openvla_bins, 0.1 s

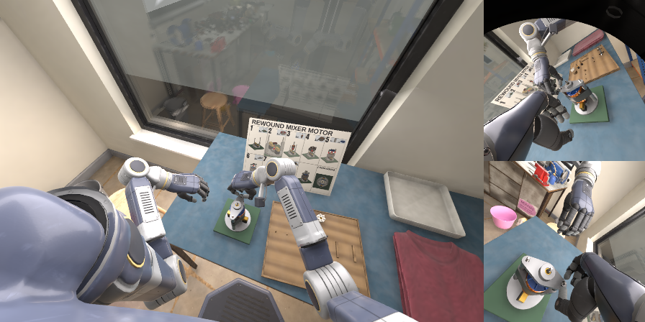R -1 135 703, 0 63 77, -94 -27 22, 7, tips 18 31 106, 18 62 108, 7 43 74, -10 40 66, -21 39 59. L -160 140 674, 20 59 78, -97 23 7, 19, tips 15 -30 125, 21 -64 125, 4 -65 126, -12 -65 122, -28 -67 109. Base. Camera 764, 0 -63 -77

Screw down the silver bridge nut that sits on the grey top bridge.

128 128 128 128 120 118 18 128 128 128 128 128 128 128 128 128 128 128 128 128 128 128 128 128 128 128 128 128 51 128 128 128 128 128 128 128 128 128 128 128 128 128 128 128 128 128 128
